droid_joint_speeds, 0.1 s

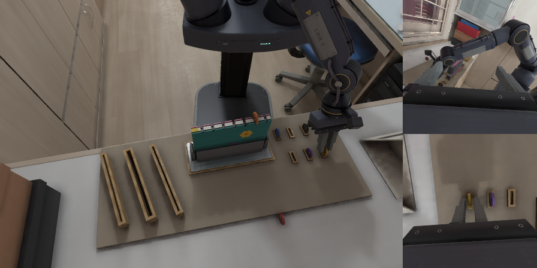R joints -51 86 -19 59 -13 33 44, 536 215 37, 37 8 -93, 22 -98 1, 16. L joints 64 14 -3 114 50 103 48, 294 341 338, 48 -88 -7, -83 -47 31, 110. Torso joints 530. Camera 887 -114 684, -52 -5 -85, -3 100 -4

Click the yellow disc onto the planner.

[0.00, 0.00, 0.00, -0.01, 0.00, 0.02, 0.00, 1.00, 0.00, 0.00, 0.00, 0.00, 0.00, 0.00, 0.00, 0.00, 0.000]
